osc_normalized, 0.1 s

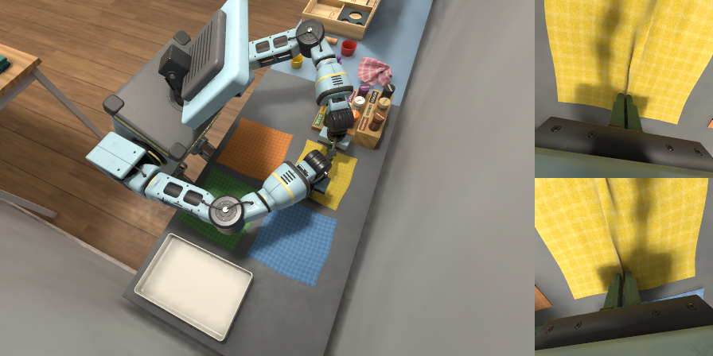R 559 46 13, 0 0 -100, 100 3 0, 7. L 557 239 13, 1 0 -100, -100 -3 -1, 2. Base. Camera 646 -358 927, -25 37 -89, 87 49 -4

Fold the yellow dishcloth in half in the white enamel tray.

[0.000, 0.000, 0.000, 0.000, 0.000, 0.000, 0.87, 0.000, 0.000, 0.000, 0.000, 0.000, 0.000, 1.00, 0.000, 0.000, 0.000]
